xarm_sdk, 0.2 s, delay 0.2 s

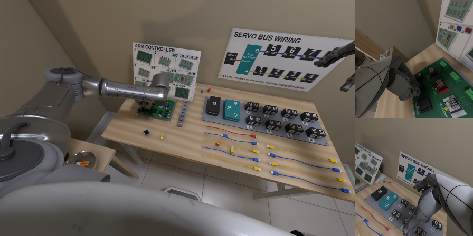R 584 -367 389, -5 29 -96, 99 17 0, 104, tips 9 -10 133, 25 112 135, 6 113 135, -11 113 131. L 570 326 45, -1 4 -100, 6 -100 -4, 6, tips 16 -33 135, 18 -61 136, 7 -48 68, -11 -47 60. Base. Head 14 54. Camera 126 17 639, 56 14 -82, 25 -97 0
right.set_servo_cartesian([583.9, -366.6, 389.1, 180.0, -17.2, 99.9])
right.set_gripper_position(850)
right.move_thumb(8.8, -9.9, 133.1)
right.move_index(24.9, 112.3, 134.9)
right.move_middle(6.5, 112.7, 135.3)
right.move_ring(-11.4, 113.1, 131.3)
left.set_servo_cartesian([570.1, 325.9, 45.1, -178.0, 0.3, 3.7])
left.set_gripper_position(46)
left.move_thumb(15.6, -32.8, 134.5)
left.move_index(17.6, -60.8, 135.5)
left.move_middle(7.3, -48.5, 67.6)
left.move_ring(-11.3, -47.1, 60.1)
base.move(0.0, 0.0, 0.0)
head.move(14.3, 54.4)

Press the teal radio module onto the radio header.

right.set_servo_cartesian([583.9, -366.7, 389.0, 180.0, -17.2, 99.9])
right.move_middle(6.5, 112.7, 135.4)
left.set_servo_cartesian([570.4, 326.0, 38.1, -177.9, 0.3, 3.7])
left.set_gripper_position(0)
left.move_thumb(17.3, -46.2, 130.9)
left.move_index(19.4, -48.9, 131.3)
left.move_middle(7.2, -48.5, 67.4)
left.move_ring(-11.3, -47.2, 60.2)
base.move(0.0, 0.1, 0.0)
head.move(14.4, 54.4)
